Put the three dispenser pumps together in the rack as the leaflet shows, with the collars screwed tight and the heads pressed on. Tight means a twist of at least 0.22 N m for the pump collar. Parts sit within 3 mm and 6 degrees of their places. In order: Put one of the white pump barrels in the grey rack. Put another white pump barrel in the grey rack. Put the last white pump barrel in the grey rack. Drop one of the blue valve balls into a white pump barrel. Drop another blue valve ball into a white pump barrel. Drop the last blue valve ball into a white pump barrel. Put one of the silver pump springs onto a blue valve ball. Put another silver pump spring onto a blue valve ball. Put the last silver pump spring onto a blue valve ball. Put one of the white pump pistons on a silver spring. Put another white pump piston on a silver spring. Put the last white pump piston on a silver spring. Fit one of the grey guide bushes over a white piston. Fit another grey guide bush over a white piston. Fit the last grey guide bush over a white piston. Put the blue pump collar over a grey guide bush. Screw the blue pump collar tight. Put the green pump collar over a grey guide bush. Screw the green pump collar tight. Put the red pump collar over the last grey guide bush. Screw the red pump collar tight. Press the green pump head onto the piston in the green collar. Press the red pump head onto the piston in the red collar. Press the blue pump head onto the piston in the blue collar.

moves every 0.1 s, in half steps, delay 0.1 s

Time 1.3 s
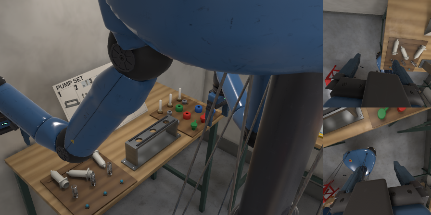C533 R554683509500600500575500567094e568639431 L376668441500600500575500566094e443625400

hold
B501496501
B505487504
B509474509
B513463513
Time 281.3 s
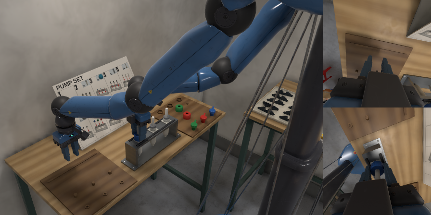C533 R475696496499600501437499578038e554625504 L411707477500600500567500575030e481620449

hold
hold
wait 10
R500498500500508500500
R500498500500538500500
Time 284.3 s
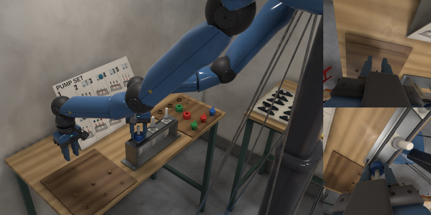C533 R475696496501600501600499498039e553624504 L411707477500600500567500575030e481620449

R501500502500530500500
R500500500500528500500
R500500500500526500500
R500500500500526500500
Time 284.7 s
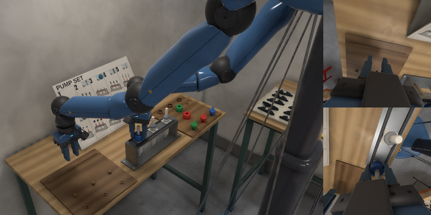C533 R475696496501600501597499477039e553624504 L411707477500600500567500575030e481620449

R500500500500528500500
R502500499500528500500
R502500499500532500500
R500500500500550500506
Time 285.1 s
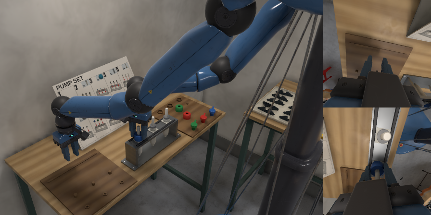C533 R475696496501600501590499456038e553624504 L411707477500600500567500575030e481620449

R500500500500570500500
R501500502500570500500
R503500500500544500500
R502500499501516502506
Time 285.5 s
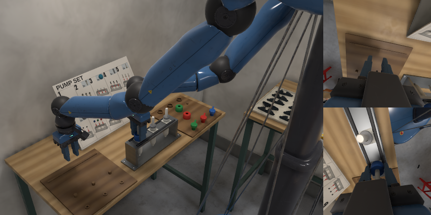C533 R475696496501600500563499423038e553624504 L411707477500600500567500575030e481620449

hold
hold
R500500500500500500506
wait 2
R500500500500500500520
hold
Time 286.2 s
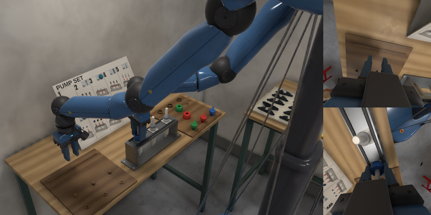C533 R475696496501600500563500422038e553624504 L411707477500600500567500575030e481620449

hold
hold
hold
hold
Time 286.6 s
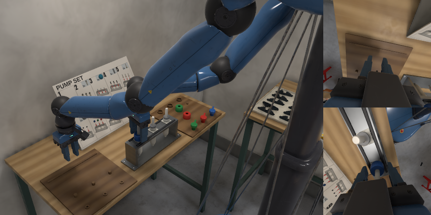C533 R475696496501600501562500422058e553624504 L411707477500600500567500575030e481620449

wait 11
R500498500500494500500
R500498500500472500500
R500500500500450500500
R502500499500440500500
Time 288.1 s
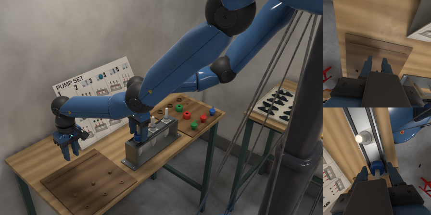C533 R475696496501600501573500432058e553624504 L411707477500600500567500575030e481620449

R503500500500440500500
R501500502500440500500
R500500500500440500500
R500498500500440500500
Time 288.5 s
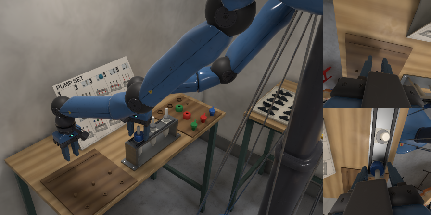C533 R475696496501600501596500472058e554624504 L411707477500600500567500575030e481620449

R500498500500440500500
R500500500502440499500
R499500498502440499500
R499498498500440500500
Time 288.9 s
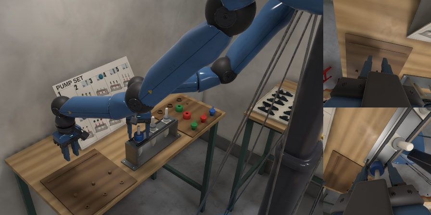C533 R475696496500600502598499518058e553624504 L411707477500600500567500575030e481620449

R500498500500438500500
R501500502500438500500
R500500500500440500500
R500500500500440500500
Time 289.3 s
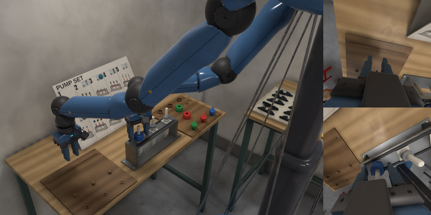C533 R475696496500600502580499561058e554624504 L411707477500600500567500575030e481620449

R500498500500440500500
R500498500500440500500
R500500500500440500500
R500500500502440499500
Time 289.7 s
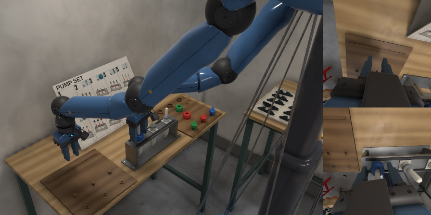C533 R475696496499600501544499590058e554625504 L411707477500600500567500575030e481620449

R500500500502440499500
R500500500500440500500
R500500500499440498500
R500498500500440500500
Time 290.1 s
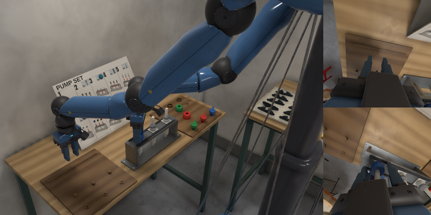C533 R475696496499600501499499600058e554624504 L411707477500600500567500575030e481620449

R500498500500440500500
R502500499500440500500
R502500499500440500500
R502500499500444500500
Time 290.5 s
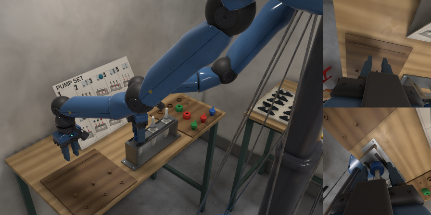C533 R475696496499600501455499589058e554625505 L411707477500600500567500575030e481620449

R500498500500468500500
R500498500500490500500
hold
hold
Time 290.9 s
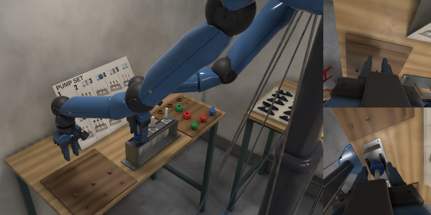C533 R475696496498600500437499578058e554625505 L411707477500600500567500575030e481620449

hold
hold
R501500502
hold
R500500500
hold
R500500500500500500496
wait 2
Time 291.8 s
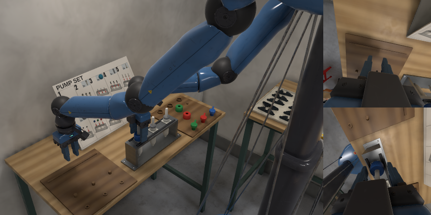C533 R475696496499600500437499578058e554625505 L411707477500600500567500575030e481620449

hold
R502498499500500500496
hold
R500500500500500500496
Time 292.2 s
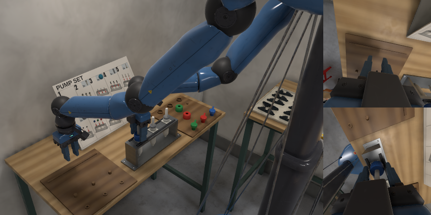C533 R475696496499600500437499578050e554625505 L411707477500600500567500575030e481620449

R500500500
R500500500500500500496
hold
R500498500500500500496
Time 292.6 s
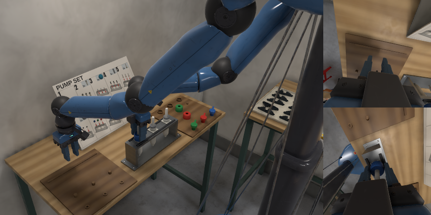C533 R475696496499600500437499578042e554625505 L411707477500600500567500575030e481620449

R500498500
R500498500500500500496
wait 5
R500500500
hold
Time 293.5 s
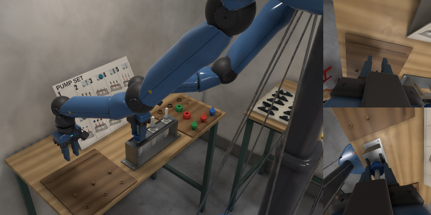C533 R475696496499600500437499578038e554625505 L411707477500600500567500575030e481620449

hold
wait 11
R500498500500508500500
R500498500500536500500
R500500500501566502500
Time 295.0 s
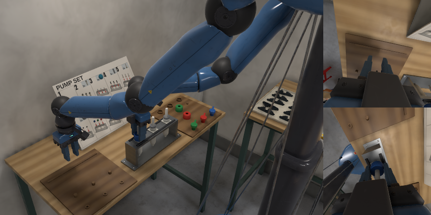C533 R475696496499600500442499582038e554625505 L411707477500600500567500575030e481620449

R500500500501578502496
R501500502500578500500
R501500502500580500506
R500500500500484500500
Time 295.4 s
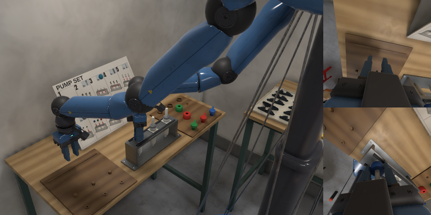C533 R475696496499600501495499600039e554625504 L411707477500600500567500575030e481620449

hold
hold
hold
hold
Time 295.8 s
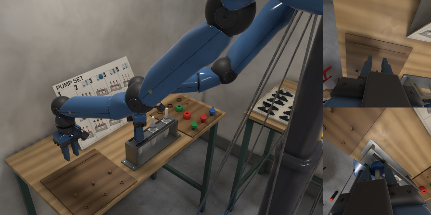C533 R475696496499600501481499598038e554625504 L411707477500600500567500575030e481620449

R500500500500500500520
hold
hold
hold
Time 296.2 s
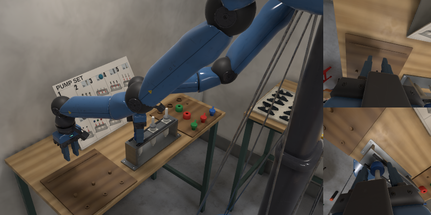C533 R475696496499600501481499598058e554625504 L411707477500600500567500575030e481620449

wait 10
R500498500500494500500
R500498500500472500500
R502500499500450500500
R502500499500440500500
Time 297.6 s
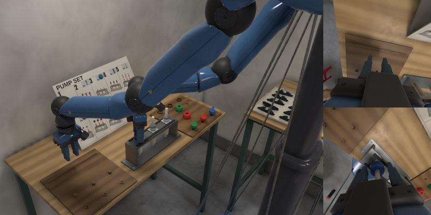C533 R475696496499600501467499594058e554625504 L411707477500600500567500575030e481620449

R500500500500440500500
R501500502500440500500
R501500502500440500500
R500498500500440500500
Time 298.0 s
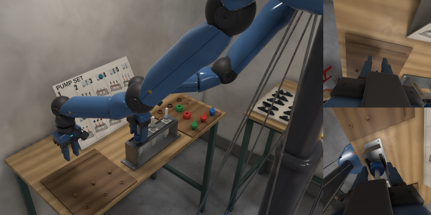C533 R475696496498600500428499570058e554625505 L411707477500600500567500575030e481620449

R500498500500440500500
R500500500502444499500
R500500500502466499500
R500498497500490500500
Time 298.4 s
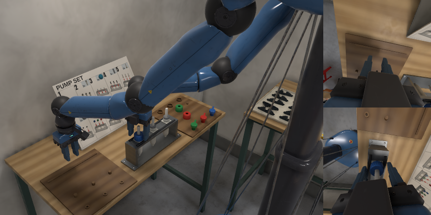C533 R475696496499600500406499534058e554624505 L411707477500600500567500575030e481620449

hold
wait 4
R500500500500500500496
hold
hold
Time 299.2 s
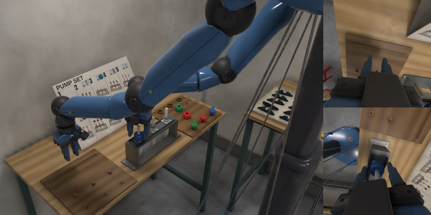C533 R475696496499600500405499533058e554624505 L411707477500600500567500575030e481620449

hold
R501500502500500500496
hold
R500500500500500500496
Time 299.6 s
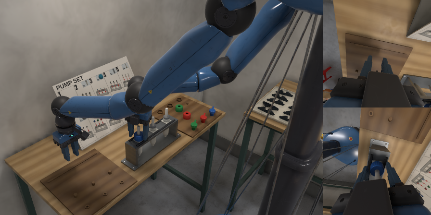C533 R475696496499600500405499533051e554624505 L411707477500600500567500575030e481620449

hold
R500498500500500500496
hold
R502500499500500500496
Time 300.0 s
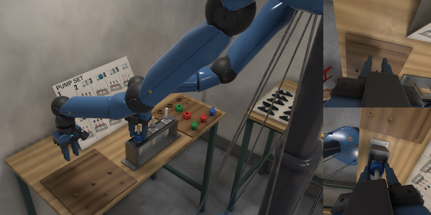C533 R475696496499600500405499533043e554624505 L411707477500600500567500575030e481620449

R502500499
R500500500500500500496
hold
hold
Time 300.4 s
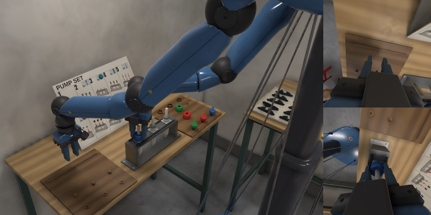C533 R475696496499600500405499533037e554624505 L411707477500600500567500575030e481620449

hold
R500498500500500500496
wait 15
R500500500500502500500
R500500500500510500500
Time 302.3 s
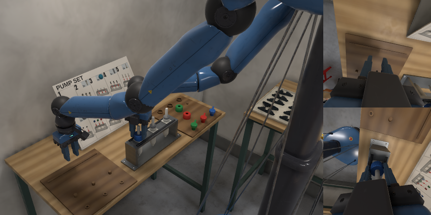C533 R475696496499600500406499533037e554624505 L411707477500600500567500575030e481620449

R500500500501518502500
R500500500501522502500
R501498502500522500500
R501500502500522500500
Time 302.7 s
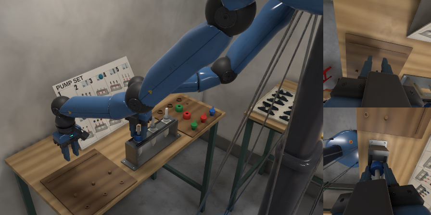C533 R475696496499600500411499546037e554624505 L411707477500600500567500575030e481620449

R500500500500522500500
R500500500500516500500
R500500500500492500500
hold
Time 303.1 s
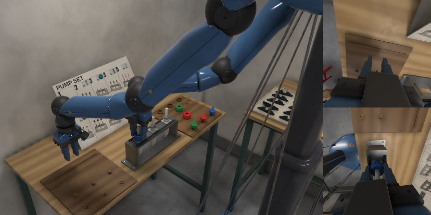C533 R475696496499600500414499551038e554624505 L411707477500600500567500575030e481620449

hold
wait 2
R500500500500500500521
hold
hold
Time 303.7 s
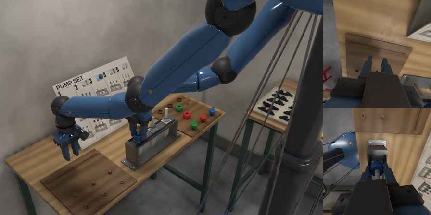C533 R475696496499600500413499550040e554624505 L411707477500600500567500575030e481620449

hold
R502498499
hold
hold
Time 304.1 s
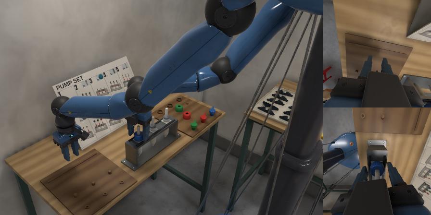C533 R475696496499600500413499550058e554624505 L411707477500600500567500575030e481620449

hold
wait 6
R500486500500506500500
R499472498500512500500
R499458498500516500500
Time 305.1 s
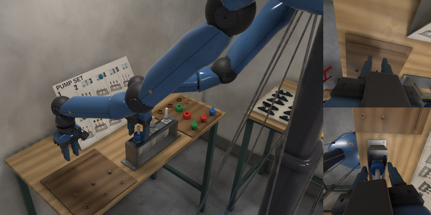C533 R475694496499600500415499553058e554625505 L411707477500600500567500575030e481620449

R500446500500522500500
R503438508500528500500
R509440519500532500500
R517462544500534500500
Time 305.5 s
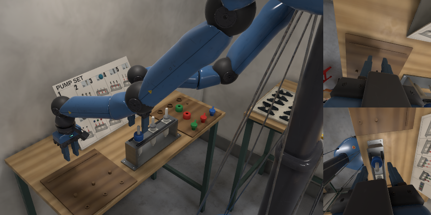C533 R475682497499600500426499567058e556626505 L411707477500600500567500575030e481620449

R527488567500534500496
R532500578499536498500
R533500580499536498500
R532498581502534499506
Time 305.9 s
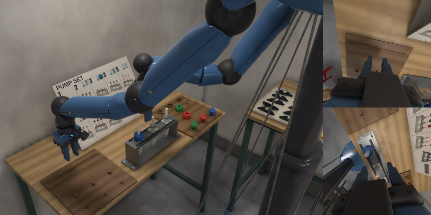C533 R481679511499600500447500585058e562629511 L411707477500600500567500575030e481620449

R529498580503534500500
R531500579502534499500
R533500580500534500500
R539506578500534500500
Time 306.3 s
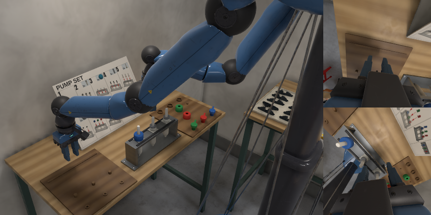C533 R488678529499600501471499596054e567632517 L411707477500600500567500575030e481620449

R543512575500534500500
R546514573502534499500
R546512570502534499500
R545514569500534500500
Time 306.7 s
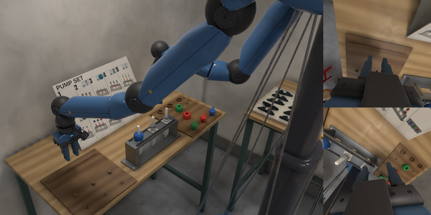C533 R497681546499600501497499600054e573634521 L411707477500600500567500575030e481620449

R545516569500534500500
R543526565502534499500
R539536563502534499500
R538542562500534500500
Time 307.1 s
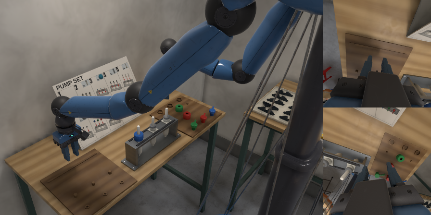C533 R506686561500600501523499597054e578635524 L411707477500600500567500575030e481620449

R538544559500534500500
R540546558502534499500
R541546559503534500500
R541544559501534502500
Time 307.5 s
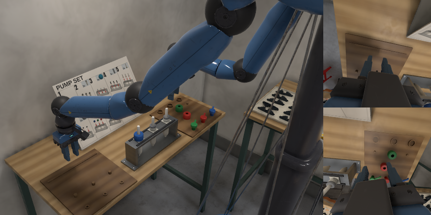C533 R515696574500600501548499588054e580635528 L411707477500600500567500575030e481620449

R540544558500532500500
R527550544502524499500
R514558527502514499500
R506556508
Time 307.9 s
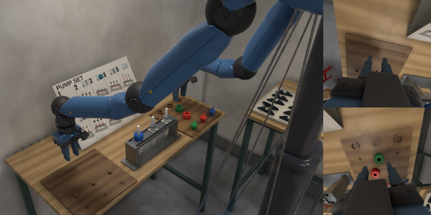C533 R522707585501600501565499576054e580634532 L411707477500600500567500575030e481620449

R503548500
R502542496501500502500
R502534496
R500524497
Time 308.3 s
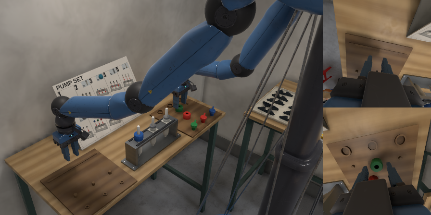C533 R523718585500600501566499575054e578633534 L411707477500600500567500575030e481620449

R500518500
hold
R502502499
hold
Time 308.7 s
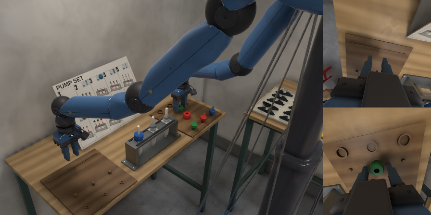C533 R523721585500600501566499575054e578632535 L411707477500600500567500575030e481620449

hold
R497498502500500500496
R494498502499500498480
R494500502
